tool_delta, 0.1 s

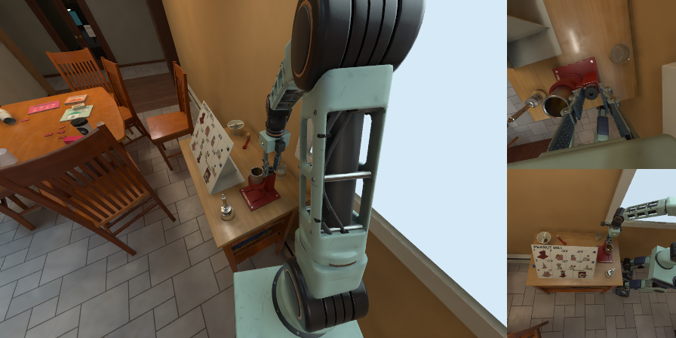R 75 533 490, 0 100 0, 89 0 46, 35. Base. Head -8 48. Camera 699, 0 74 67, 100 0 0

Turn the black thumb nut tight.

R500500500500500498500
